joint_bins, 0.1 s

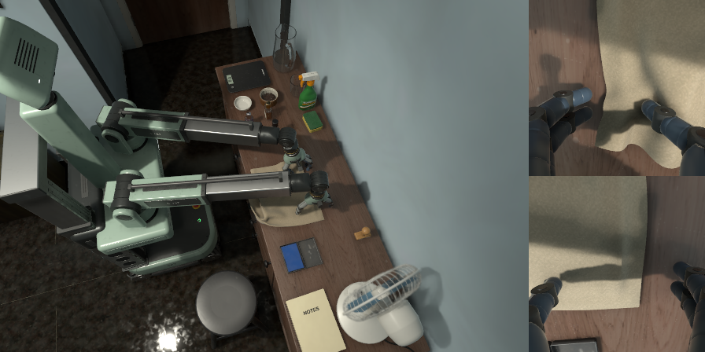R joints 14 96 269 0 -93 -14, 726 -342 832, 5 -2 -100, 100 0 5, 119, tips 0 -69 146, 12 67 147, -12 67 147. L joints -26 96 267 0 -80 26, 724 -161 834, 24 -12 -96, -97 -2 -24, 52, tips 0 36 145, 12 -34 146, -12 -34 146. Torso joints 492. Camera 397 -777 2134, 12 43 -89, 96 -27 0

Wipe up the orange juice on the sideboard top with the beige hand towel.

128 128 128 128 128 128 241 128 129 128 128 128 128 128 128 128 128 128 128 128 128 128 107 128 128 128 128 128 128 128 128 128 128
